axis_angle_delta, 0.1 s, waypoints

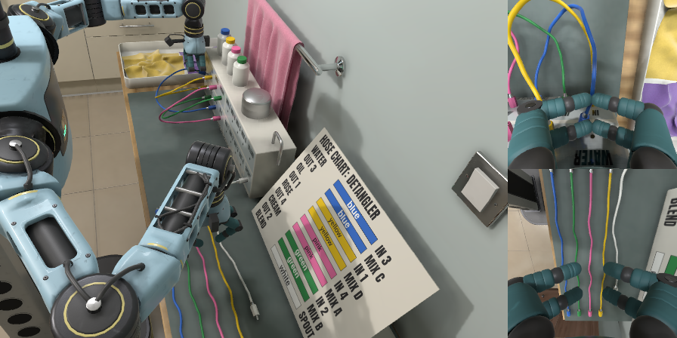R 363 -261 907, 0 0 -100, 100 0 0, 24, tips 19 -20 109, 19 20 109, -19 20 109, -19 -20 109. L 498 406 902, 0 0 -100, 5 100 0, 0, tips 19 6 110, 19 -8 109, -19 -7 106, -19 7 106. Base. Camera 224 -723 1590, 31 65 -69, 93 -34 10

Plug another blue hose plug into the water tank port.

right position: 0.0 0.0 0.0; rotation: 0.28 0.39 -0.87 0.7; gripper: 2.5; thumb: 0.0 0.0 0.0; index: 0.0 0.1 -0.1; middle: 0.0 0.0 0.0; ring: 0.0 -0.1 -0.1
left position: 0.2 0.0 0.0; rotation: -0.01 0.99 -0.10 0.3; thumb: 0.0 -0.5 -0.4; index: 0.0 0.7 -0.5; middle: 0.0 0.1 0.0; ring: 0.0 -0.1 -0.1
base: 0.0 0.0 0.0
